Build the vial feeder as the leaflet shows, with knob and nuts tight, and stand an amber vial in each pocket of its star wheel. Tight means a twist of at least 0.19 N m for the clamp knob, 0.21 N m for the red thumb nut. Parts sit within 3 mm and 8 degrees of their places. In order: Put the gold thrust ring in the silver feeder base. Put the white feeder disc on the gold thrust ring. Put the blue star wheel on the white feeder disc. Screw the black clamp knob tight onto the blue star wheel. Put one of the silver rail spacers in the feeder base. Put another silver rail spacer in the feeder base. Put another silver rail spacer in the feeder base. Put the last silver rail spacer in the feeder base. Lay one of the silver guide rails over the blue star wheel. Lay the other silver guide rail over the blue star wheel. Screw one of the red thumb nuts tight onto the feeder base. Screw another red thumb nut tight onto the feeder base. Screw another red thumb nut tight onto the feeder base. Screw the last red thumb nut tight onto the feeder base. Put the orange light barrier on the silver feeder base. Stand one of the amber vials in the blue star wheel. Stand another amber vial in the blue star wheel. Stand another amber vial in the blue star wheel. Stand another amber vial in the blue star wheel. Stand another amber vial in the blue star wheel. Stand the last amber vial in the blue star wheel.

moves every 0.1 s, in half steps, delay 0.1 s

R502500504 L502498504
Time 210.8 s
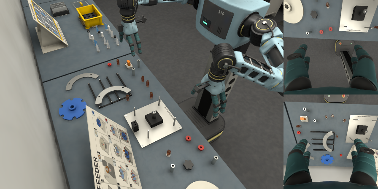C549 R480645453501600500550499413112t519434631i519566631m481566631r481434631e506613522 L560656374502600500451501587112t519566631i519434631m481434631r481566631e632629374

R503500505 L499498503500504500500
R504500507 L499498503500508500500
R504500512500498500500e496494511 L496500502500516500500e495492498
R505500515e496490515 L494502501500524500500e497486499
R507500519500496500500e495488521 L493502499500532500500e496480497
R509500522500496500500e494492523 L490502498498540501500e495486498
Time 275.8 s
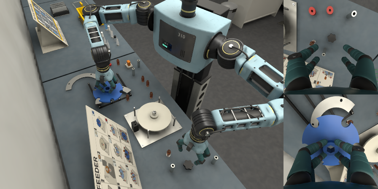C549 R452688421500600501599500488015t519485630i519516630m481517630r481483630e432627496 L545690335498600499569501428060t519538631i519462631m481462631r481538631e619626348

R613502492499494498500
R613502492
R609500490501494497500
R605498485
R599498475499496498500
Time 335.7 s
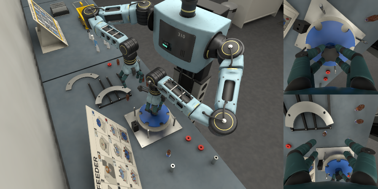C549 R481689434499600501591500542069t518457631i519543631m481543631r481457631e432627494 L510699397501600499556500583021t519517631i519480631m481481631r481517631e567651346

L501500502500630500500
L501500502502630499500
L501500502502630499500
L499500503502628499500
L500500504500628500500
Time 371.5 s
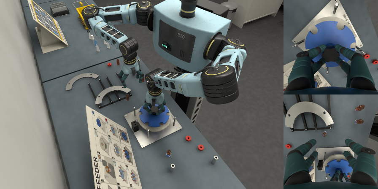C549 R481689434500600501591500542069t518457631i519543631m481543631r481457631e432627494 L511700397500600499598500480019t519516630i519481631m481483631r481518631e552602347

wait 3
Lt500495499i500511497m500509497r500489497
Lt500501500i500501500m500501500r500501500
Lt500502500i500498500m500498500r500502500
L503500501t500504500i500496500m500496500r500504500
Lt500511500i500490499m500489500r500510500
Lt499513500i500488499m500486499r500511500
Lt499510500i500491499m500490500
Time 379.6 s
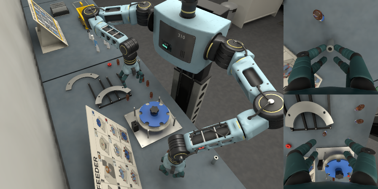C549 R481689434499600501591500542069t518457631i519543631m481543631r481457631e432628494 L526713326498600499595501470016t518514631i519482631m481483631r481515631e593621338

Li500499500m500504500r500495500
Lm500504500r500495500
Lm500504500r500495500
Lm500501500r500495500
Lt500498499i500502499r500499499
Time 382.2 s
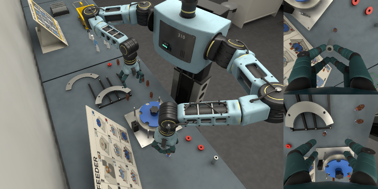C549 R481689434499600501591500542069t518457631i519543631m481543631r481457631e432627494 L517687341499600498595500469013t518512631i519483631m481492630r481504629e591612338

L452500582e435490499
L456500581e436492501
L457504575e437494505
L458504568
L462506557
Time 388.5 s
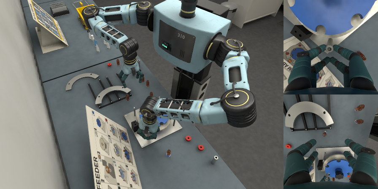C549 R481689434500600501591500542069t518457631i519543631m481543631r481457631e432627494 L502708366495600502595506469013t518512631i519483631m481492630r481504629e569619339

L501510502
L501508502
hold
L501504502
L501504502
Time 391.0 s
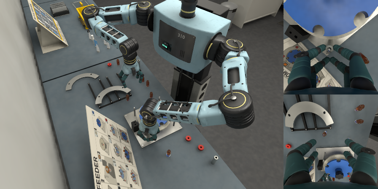C549 R481689434499600501591500542069t518457631i519543631m481543631r481457631e432627494 L502711366495600501595506469015t518513631i519481631m481491630r481505629e568621339

Li500489500m500486501r500518501
Li500495500r500515501
Li500502500m500494500r500508501
Lm500497500r500504501
hold
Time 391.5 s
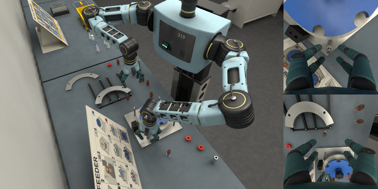C549 R481689434499600501591500542069t518457631i519543631m481543631r481457631e432627494 L502712366495600501595506469038t518526631i519472631m481475631r481524631e568621339

hold
L503498501
L503490501
L504480500
L503468501
L503456501500498500500
L503444501
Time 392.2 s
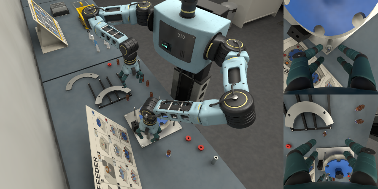C549 R481689434500600501591500542069t518457631i519543631m481543631r481457631e432627494 L502709366494600501595506469036t518526631i519474631m481475631r481525631e569620339

L501434502499494498500
L501432502498490496500
L500434504497486495500
L500442504497484495500
L500452504497486495500e491472505
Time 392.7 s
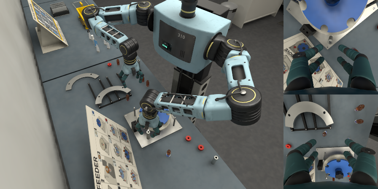C549 R481689434499600501591500542069t518457631i519543631m481543631r481457631e432627494 L502697366495600500596505474036t518526631i519474631m481474631r481525631e571615339

L501464502497488495500
L501474502498492496500
L503484501
hold
hold
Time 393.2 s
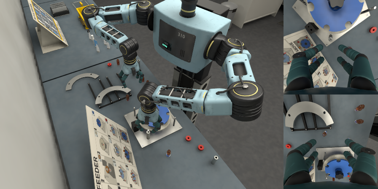C549 R481689434499600501591500542069t518457631i519543631m481543631r481457631e432627494 L502690366498600499598501481036t518526631i519474631m481474631r481525631e570611339

hold
B500500499
B494506491
B484516475
B474528456
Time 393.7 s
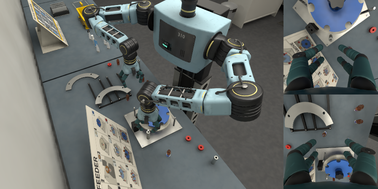C549 R482689435500600501591499540069t518457631i519543631m481543631r481457631e434627495 L501690367499600499598501480036t518526631i519474631m481474631r481525631e570611339

B466537443
B463541438
B464539440
B470532450
B479521466
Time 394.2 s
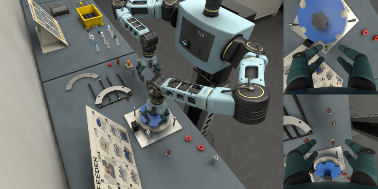C549 R506688448499600501598501522069t518457631i519543631m481543631r481457631e466627514 L511689377498600499592502461036t518526631i519474631m481474631r481525631e571611336

B491509485
hold
hold
hold
hold
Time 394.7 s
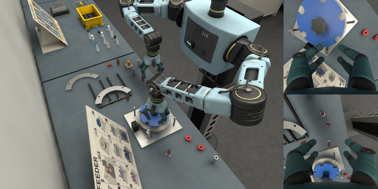C549 R508689450500600501598500517069t518457631i519543631m481543631r481457631e477627520 L511690378499600499590501457036t518526631i519474631m481474631r481525631e571611335

hold
hold
hold
hold
hold
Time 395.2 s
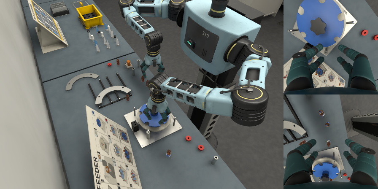C549 R509689450500600501598500517069t518457631i519543631m481543631r481457631e477627520 L512690378498600499590501457036t518526631i519474631m481474631r481525631e571611335

hold
hold
hold
Lt500499500i500501500
L509500495500496500500t500498500i500504500m500503500r500495499
L518500491500490500500t500494499i500509498m500509498r500490498
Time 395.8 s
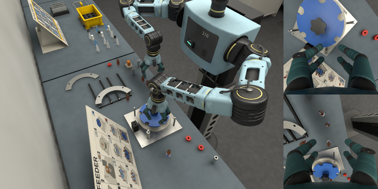C549 R509689450500600501598500517069t518457631i519543631m481543631r481457631e477627520 L512690378498600499590501457036t518526631i519474631m481474631r481525631e571611335

L531500482500480500500t500499500i500501500m500500501r500500499
L544500476500472500500t500501500r500503500
L554500470500464500500i500496501m500496501
L562500467500458500500r500503501
L565500465500454500500
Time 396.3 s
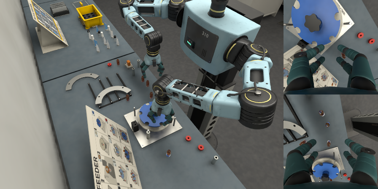C549 R509689450500600501598500517069t518457631i519543631m481543631r481457631e477627520 L517690375498600499595502469032t518524631i519476631m481476631r481524630e577611332

L568502461499452498500
L570502460499452498500
L570502458499454498500
L569502459500454500500e584510493
L570504460502454499500
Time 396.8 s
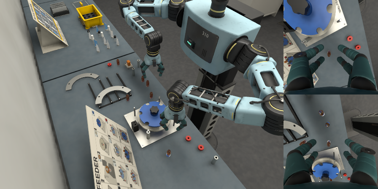C549 R509689450500600501598500517069t518457631i519543631m481543631r481457631e477627520 L530690367498600498600502501033t518525631i519475631m481475631r481525631e593613328

L570502460502452499500
L572500461499452498500
L572496461499452498500
L572494461499454498500
L569496463499454498500
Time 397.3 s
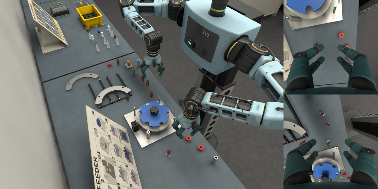C549 R509689449500600501598500517069t518457631i519543631m481543631r481457631e477627520 L542691360499600499596502529033t518525631i519475631m481475631r481525631e612617329

L569496463499454498500
L568498461499452498500e588538536
L570500460499452498500e587542543
L570502460499452498500e582542548
L568502461499454498500e577538551
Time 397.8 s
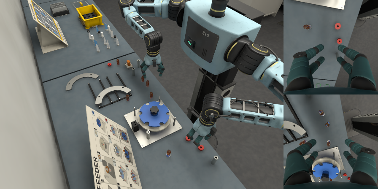C549 R509689449500600501598500517069t518457631i519543631m481543631r481457631e477627520 L556690351500600499580501560033t518525631i519475631m481475631r481525631e631624335

L569504463499452498500e571534556
L569506463499452498500
L568512466499452498500
L568524466499454498500
L563536470499460498500
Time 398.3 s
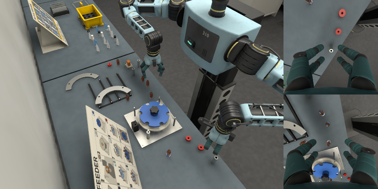C549 R509689449500600501598500517069t518457631i519543631m481543631r481457631e477627520 L569691343500600499556501583033t518525631i519475631m481475631r481525631e646631346

L555546477500466500500
L541554484500476500500
L527556491500484500500e512504514
L513548495e503500501
L506536499e497496495
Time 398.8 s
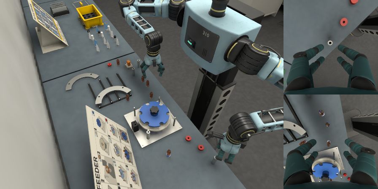C549 R509689449500600501598500517069t518457631i519543631m481543631r481457631e477627520 L579699338501600499537500593033t518525631i519475631m481475631r481525631e653633354

L503520501e497492495
hold
hold
hold
hold
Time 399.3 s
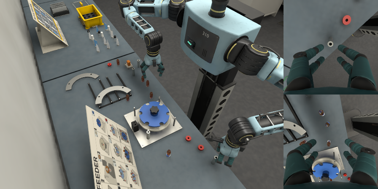C549 R509689449500600501598500517069t518457631i519543631m481543631r481457631e477627520 L580705337501600499535500594033t518525631i519475631m481475631r481525631e653632354

hold
hold
hold
L499498503
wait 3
L503508501
L504516500e496490493
L505526497e494484488
L504528498e490482485
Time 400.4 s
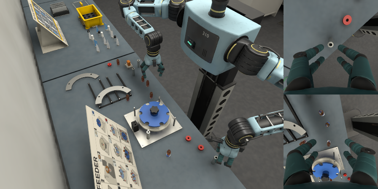C549 R509689449500600501598500517069t518457631i519543631m481543631r481457631e477627520 L580707337501600499535500594033t518525631i519475631m481475631r481525631e653632353

L502530499e487482482
L500528500e487484482
L501524502e487486484
L501516502e489488488
hold
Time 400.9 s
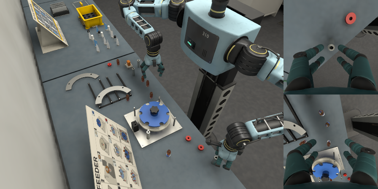C549 R509689449500600501598500517069t518457631i519543631m481543631r481457631e477627520 L580712337501600499535500594033t518525631i519475631m481475631r481525631e651628350

hold
hold
hold
L500498504t500496500i500505500m500505500r500495500
hold
Lt500496500i500505500m500505500r500495500
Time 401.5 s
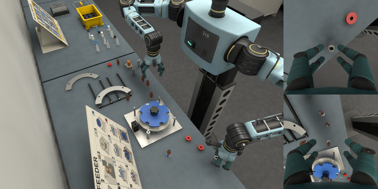C549 R509689449500600501598500517069t518457631i519543631m481543631r481457631e477627520 L580713337501600499535500594030t518523631i519477631m481477631r481523631e650627349

Lt500496500i500505500m500505500r500495500
Lt500496500i500505500m500505500r500495500
Lt500496500i500505500m500505500r500495500
Lt500496500i500505500m500505500r500495500
Lt500496500i500505500m500505500r500495500
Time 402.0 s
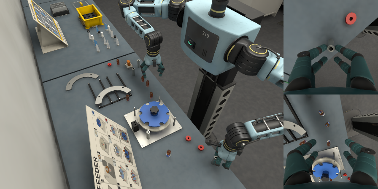C549 R509689449500600501598500517069t518457631i519543631m481543631r481457631e477627520 L580713337501600499535500594017t518517631i519484631m481484631r481516631e650627349

Lt500498500i500502500m500505500r500495500
Lt500501500i500500499m500505500r500495500
Li500500499m500505500r500495500
Lm500505500r500495500
Lm500505500r500495500
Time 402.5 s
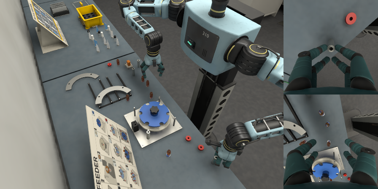C549 R509689449500600501598500517069t518457631i519543631m481543631r481457631e477627520 L580713337501600499535500594016t518517631i519484631m481491631r481509631e650627349

Lt500499500m500501500r500499500
Lt500496498i500506498m500505497r500495497
Lt500492497i500511496m500509495r500490495
Lt500493498
Lr500492496
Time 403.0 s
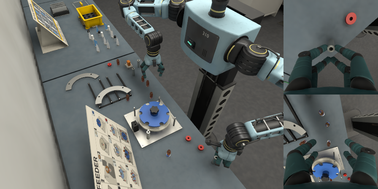C549 R509689449500600501598500517069t518457631i519543631m481543631r481457631e477627520 L580713337501600499535500594014t518516630i519486630m481494630r481506630e650627349

hold
R501490502e500490500 L501490502e500492500
R501476502e500476500 L501476502e500478500
R501458502e500458500 L501456502e500458500
R502440504e500444500 L502438504e500444500
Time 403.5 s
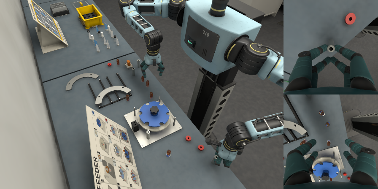C549 R509687449500600501598500517069t518457631i519543631m481543631r481457631e477626520 L580711337501600499535500594013t518515631i519486630m481494630r481506630e650626349

R502432504e500440500 L502430504e504444504
R502434504e500442500 L502434504e502444504
R501436502e500440500 L501434502e501444502
R501440502e500440500 L501438502e499440498
R501442502e500442500 L501442502e499442498
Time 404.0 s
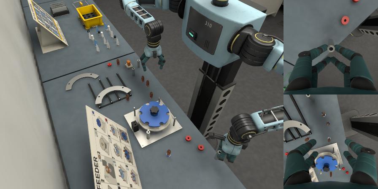C549 R509674449500600501598500517069t518457631i519543631m481543631r481457631e477615520 L580699337501600499535500594013t518515631i519486630m481494630r481506630e651616350

R501446502e500444500 L501444502e499444498
R502450504e500446500 L501448502e496444497
R502460504e500452500 L501460502e495448494
L501476502
hold
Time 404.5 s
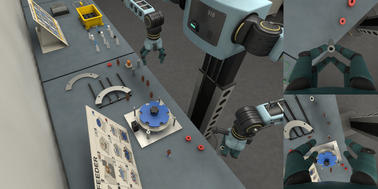C549 R509665449500600502598500517069t518457631i519543631m481543631r481457631e477604520 L580689337501600499535500594013t518515631i519486630m481494630r481506630e650604350

hold
hold
L494496510
L485496519
L471496531
L458496541e458488461
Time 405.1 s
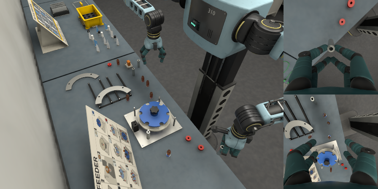C549 R509664449500600501598500517069t518457631i519543631m481543631r481457631e477602520 L579688338501600499535500594013t518515631i519486630m481494630r481506630e650602349

L446498552e441488449
L437498561
L431498564498500501500
L429494567
L431492566
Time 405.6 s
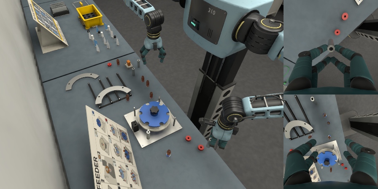C549 R509664449500600502598500517069t518457631i519543631m481543631r481457631e477602520 L569688347501600499535501594013t518515631i519486630m481494630r481506630e639600339

L433492567
L437494570
L439496575
R501500502 L444498580
L446498583
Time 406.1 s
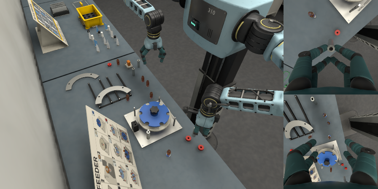C549 R509664449500600502598500517069t518457631i519543631m481543631r481457631e477602519 L557687359501600498535502594013t518515631i519486630m481494630r481506630e619600330

L446498583
L448500583
L452500578
L459504574
L467506564
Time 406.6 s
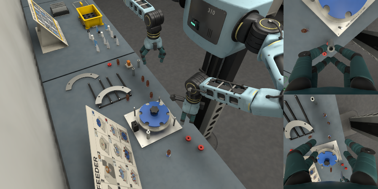C549 R509664449500600502598500517069t518457631i519543631m481543631r481457631e477602519 L545687376501600498535502594013t518515631i519486630m481494630r481506630e597602328

L476508555
L484508539
L491506527
L496504515
hold
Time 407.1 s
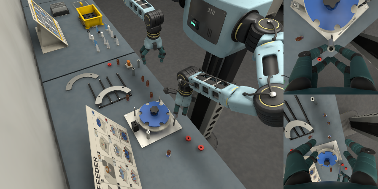C549 R509664450500600501598500517069t518457631i519543631m481543631r481457631e477602519 L540689386501600498535501594013t518515631i519486630m481494630r481506630e584605330

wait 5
L503500501
hold
hold
L503502501
L504506498503500501500
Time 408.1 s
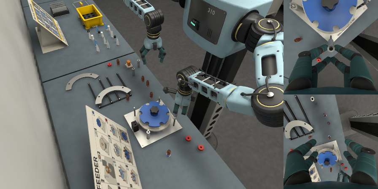C549 R509664449500600501598500517069t518457631i519543631m481543631r481457631e477602520 L539689387501600498535501594013t518515631i519486630m481494630r481506630e584606330

L504508498
L504510498e505498497
L504510498503500501500e502498499
L504508500
L503506501
